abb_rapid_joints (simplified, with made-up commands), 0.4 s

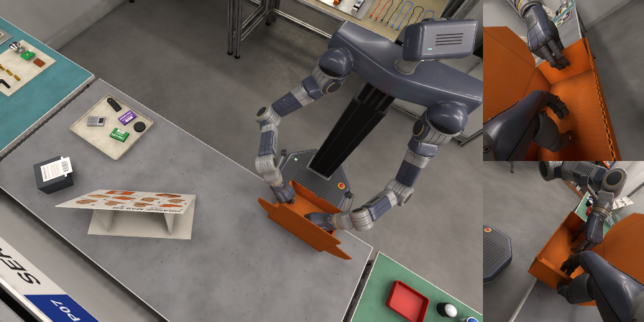R joints 37 48 -57 82 71 -93 -60, 481 -130 59, 0 -6 -100, 2 100 -6, 19, tips 15 42 123, 24 76 125, 6 76 124, -10 42 60, -21 40 55. L joints 22 32 -43 86 47 -79 -40, 499 43 18, 2 -2 -100, -41 91 -3, 30, tips 15 -24 124, 24 -69 125, 6 -69 125, -10 -40 66, -22 -40 59. Torso joints 600. Base. Camera 925 -118 1183, -39 -19 -90, -55 84 5
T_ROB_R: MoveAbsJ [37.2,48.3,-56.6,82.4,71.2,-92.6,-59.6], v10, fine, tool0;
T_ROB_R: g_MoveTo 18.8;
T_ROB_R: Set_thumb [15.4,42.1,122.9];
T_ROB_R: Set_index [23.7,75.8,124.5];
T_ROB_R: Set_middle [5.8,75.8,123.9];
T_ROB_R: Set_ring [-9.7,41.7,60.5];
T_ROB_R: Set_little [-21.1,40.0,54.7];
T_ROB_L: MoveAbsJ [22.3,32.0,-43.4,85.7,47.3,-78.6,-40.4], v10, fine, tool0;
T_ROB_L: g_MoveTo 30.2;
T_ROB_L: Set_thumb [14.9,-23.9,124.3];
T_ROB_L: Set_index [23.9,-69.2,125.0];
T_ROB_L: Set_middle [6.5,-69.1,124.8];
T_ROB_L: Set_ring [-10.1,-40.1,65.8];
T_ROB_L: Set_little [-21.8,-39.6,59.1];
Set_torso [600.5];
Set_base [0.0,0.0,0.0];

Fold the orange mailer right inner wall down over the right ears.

T_ROB_R: MoveAbsJ [36.8,48.5,-56.6,82.2,71.3,-92.4,-59.4], v10, fine, tool0;
T_ROB_R: g_MoveTo 0.0;
T_ROB_R: Set_thumb [17.5,64.8,112.7];
T_ROB_R: Set_index [22.7,66.3,123.5];
T_ROB_R: Set_middle [5.9,68.3,122.8];
T_ROB_R: Set_ring [-10.6,41.5,59.1];
T_ROB_R: Set_little [-21.0,41.0,53.6];
T_ROB_L: MoveAbsJ [22.8,30.7,-43.5,84.7,47.6,-77.4,-42.1], v20, fine, tool0;
T_ROB_L: g_MoveTo 34.1;
T_ROB_L: Set_thumb [15.9,-20.1,125.3];
T_ROB_L: Set_ring [-10.2,-40.1,65.5];
T_ROB_L: Set_little [-21.8,-39.8,58.7];
